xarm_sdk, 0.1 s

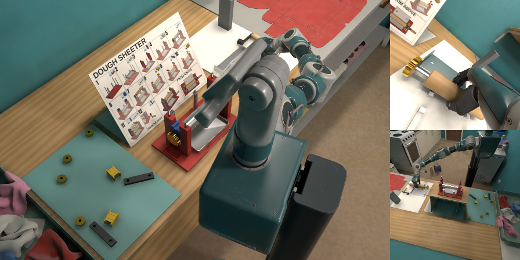R 248 -774 38, 17 -5 -98, 95 -27 17, 34, tips 15 19 124, 24 68 125, 6 68 126, -10 42 57, -22 41 51. Base. Camera -39 460 1220, 25 -55 -80, -91 -41 0
arm.set_servo_cartesian([247.8, -773.5, 37.8, 169.9, -0.2, 73.9])
arm.set_gripper_position(302)
arm.move_thumb(14.5, 18.8, 124.3)
arm.move_index(23.7, 68.0, 125.4)
arm.move_middle(5.5, 67.9, 125.7)
arm.move_ring(-10.3, 42.1, 56.6)
arm.move_little(-21.5, 41.1, 51.3)
base.move(0.0, 0.0, 0.0)

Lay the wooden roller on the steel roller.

arm.set_servo_cartesian([247.0, -773.9, 43.6, 170.0, -0.2, 73.8])
arm.set_gripper_position(172)
arm.move_thumb(18.0, 54.0, 113.3)
arm.move_index(21.7, 51.6, 120.4)
arm.move_middle(5.1, 50.4, 118.4)
arm.move_ring(-10.5, 42.4, 56.5)
arm.move_little(-21.1, 41.1, 51.2)
base.move(0.0, -0.2, 0.0)
